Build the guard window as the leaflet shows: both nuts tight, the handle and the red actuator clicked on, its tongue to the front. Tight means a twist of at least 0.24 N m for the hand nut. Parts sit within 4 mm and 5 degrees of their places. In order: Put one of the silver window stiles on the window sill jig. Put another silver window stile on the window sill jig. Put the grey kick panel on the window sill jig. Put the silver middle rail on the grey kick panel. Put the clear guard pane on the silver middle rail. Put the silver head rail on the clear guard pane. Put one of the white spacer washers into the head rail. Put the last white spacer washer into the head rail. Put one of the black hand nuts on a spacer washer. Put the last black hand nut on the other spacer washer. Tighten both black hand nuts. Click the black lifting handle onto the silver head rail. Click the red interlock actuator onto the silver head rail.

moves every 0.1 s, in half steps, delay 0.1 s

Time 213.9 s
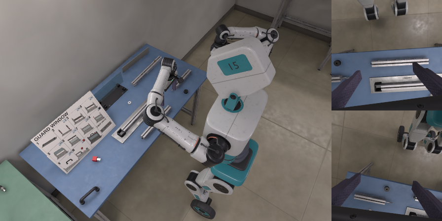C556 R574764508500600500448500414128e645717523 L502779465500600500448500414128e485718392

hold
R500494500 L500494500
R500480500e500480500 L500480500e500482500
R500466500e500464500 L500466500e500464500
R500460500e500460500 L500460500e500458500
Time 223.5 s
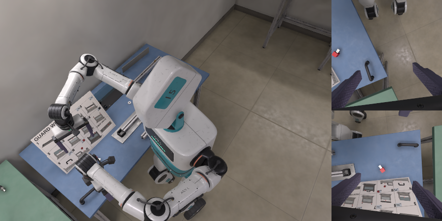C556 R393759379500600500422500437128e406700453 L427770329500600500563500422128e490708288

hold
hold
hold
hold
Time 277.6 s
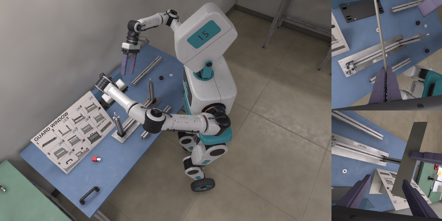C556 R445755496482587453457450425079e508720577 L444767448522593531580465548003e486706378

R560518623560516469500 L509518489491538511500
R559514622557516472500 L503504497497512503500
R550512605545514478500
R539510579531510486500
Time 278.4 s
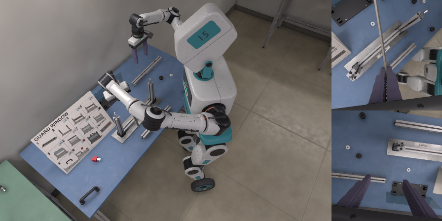C556 R460759527500600500440500420079e509718578 L445769447522595524589470535003e486707380

B500500499
B500500489
B500500473
R501500501500502500500 B500500456
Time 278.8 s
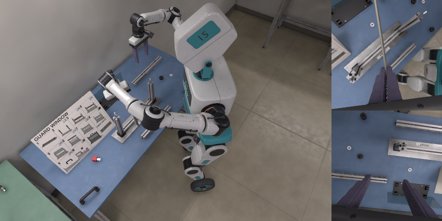C556 R463759531500600500437500422079e514718579 L445769451523594523590470531003e483707383

L501500504 B500500446
R501500501 B500500443
B500500449
B500500462
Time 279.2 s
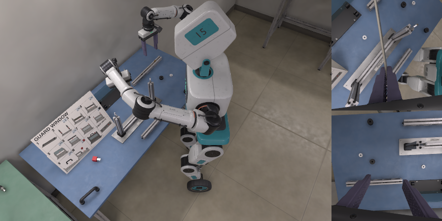C556 R480759548500600500424500435079e537718586 L448769473527595518594470514003e473707398

B500500480
hold
R497500497 L499498496
hold
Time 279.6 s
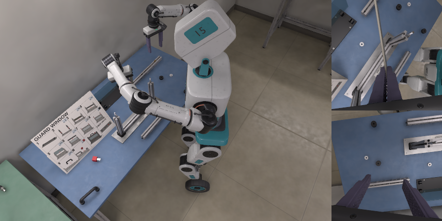C556 R481759549500600500422500437079e541718587 L448769475527595518595470513003e471707400

R500500500
hold
hold
L500500500
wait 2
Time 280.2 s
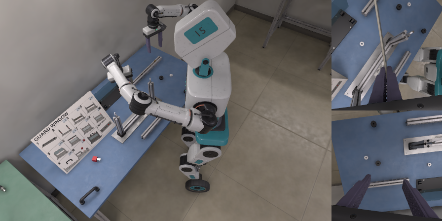C556 R481759549500600500422500437079e541717586 L448769475527595518595470513003e471707400

L503508494500524511500
L507518487500546525500
L506518486500552528500
L504514487497554525500
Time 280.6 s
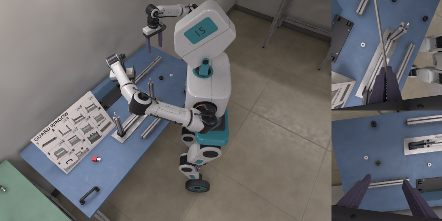C556 R481759549500600500422500437079e541717587 L449772472515598510597487480003e472705398

L503516489493556524500
L501518490491554523500
L503524492493544518500
L503528492494534511500
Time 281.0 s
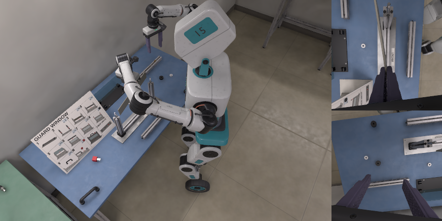C556 R481759549500600500422500437079e541717587 L449776471502600502586499449003e472704398

L503518494497518506500
L501506499
L500500500500500500500
hold
L500500500
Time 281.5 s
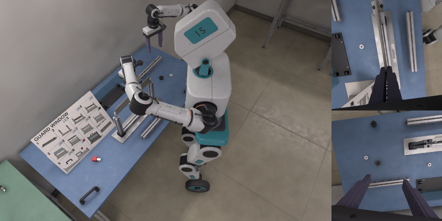C556 R481759549500600500422500437079e541717587 L450779470500600501581500442003e472704398

L500508500
L499516499
L499518499
L500516500e500500503
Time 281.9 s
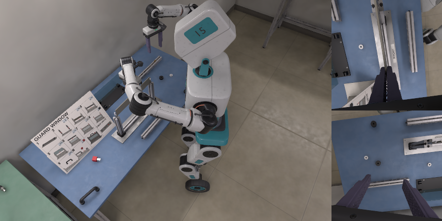C556 R481759549500600500422500437079e541717587 L449782470500600500581500442003e471706398

L500514500
L500512500
L500510500
hold
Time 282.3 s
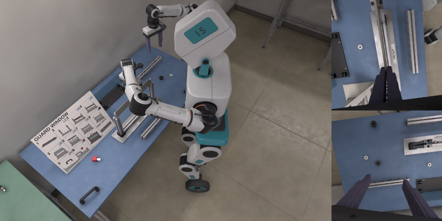C556 R481759549500600500422500437079e541718587 L449785470500600501581500442003e471706398

hold
hold
L500524500
L500552500
L500570500
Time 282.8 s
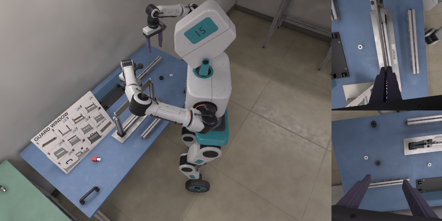C556 R481759549500600500422500437079e541718587 L449789470500600500581500442003e470709399

L500576500
L500578500
L500578500
L500580500500500500500
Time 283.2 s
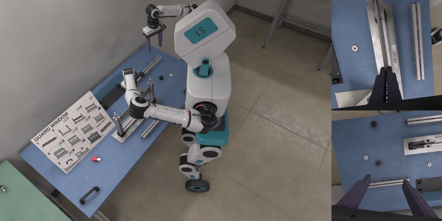C556 R481759549500600500422500437079e541717587 L450808470500600500581500442003e468718400

L500578500
L500570500e497534514
L500560500
L499542499
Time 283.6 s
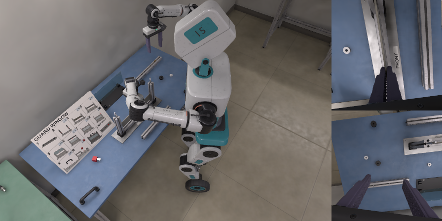C556 R481759549500600500422500437079e541718586 L449824470501600500581500442003e467726403

L500524500
hold
hold
hold
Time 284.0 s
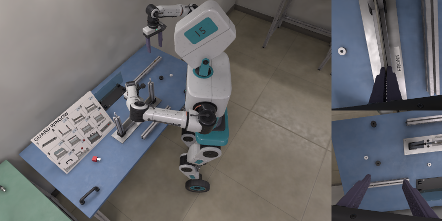C556 R481759549500600500422500437079e541718586 L449827470500600500581500442003e467728404

L500502500500500500540
L500502500500500500540
L500502500500500500540
L500500500500500500538
hold
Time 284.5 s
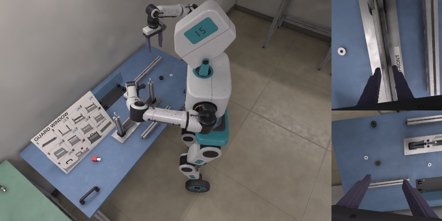C556 R481759549500600500422500437079e541718586 L449827470500600500581500442043e467728404

hold
L500500500
hold
L504482499
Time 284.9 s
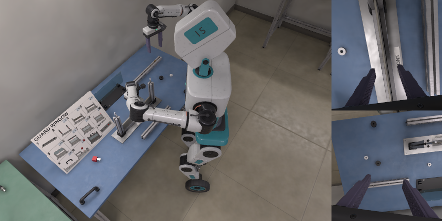C556 R481759549500600500422500437079e541718586 L449827470500600500581500442056e467728404

L514448494
L541436485
L579450472
L605478464
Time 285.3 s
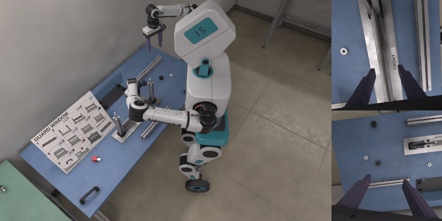C556 R481759549500600500422500437079e541718586 L456817467500600501581501442056e468719397

L612506460499502499500e506468480
L599534464
L574558472
L545554483
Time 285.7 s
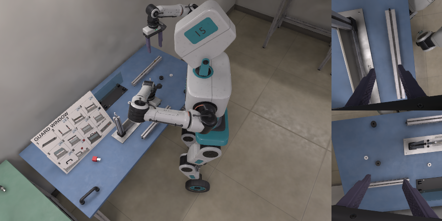C556 R481759549500600500422500437079e541718587 L478820460499600500581501441056e468716395

L520526494
L504506499
hold
hold
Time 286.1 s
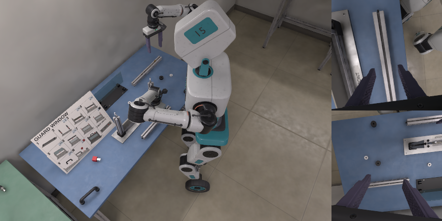C556 R481759549500600500422500437079e541718586 L482826458500600500581500441056e468718396

L500532500
L500562500
L500568500
L500558500
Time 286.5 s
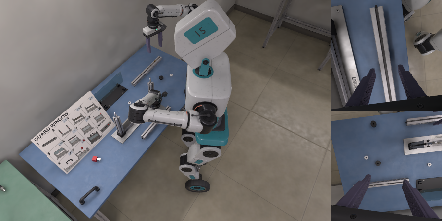C556 R481759549500600500422500437079e541718586 L482838458500600500581500441056e467725399

L500534500
hold
L500500500
hold
L500500500500500500460
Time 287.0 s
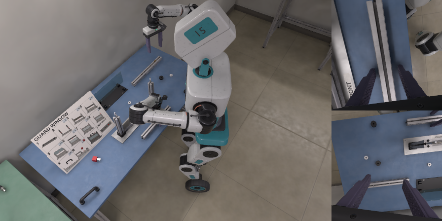C556 R481759549500600500422500437079e541718586 L482841458500600500581500441056e467728400

L500500500500500500460
L500500500500500500460
hold
L500500500500500500461
hold
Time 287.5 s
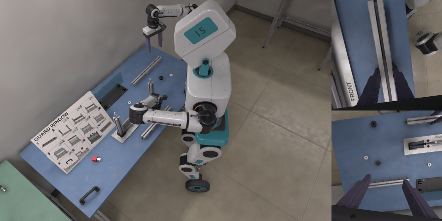C556 R481759549500600500422500437079e541718586 L482841458500600500581500441029e467728400

L500494500
L500464500
L499428501e504448487
L499400501e509430480
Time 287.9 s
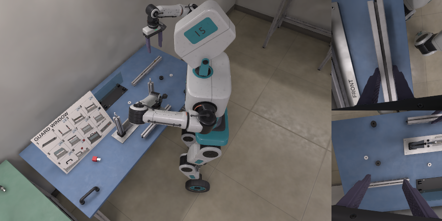C556 R481759549500600500422500437079e541717586 L482830458500600500581500441029e467722398

L501380501
L500374500
L499374501
L493376504
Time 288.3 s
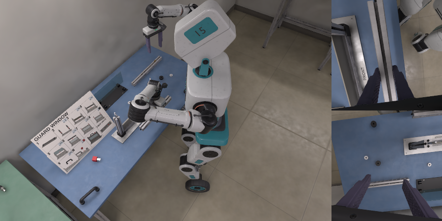C556 R481759549500600500422500437079e541717587 L482805458500600500581500441029e471707391

L480380508
L449400519e517464494
L418424531500498500500
L396458537
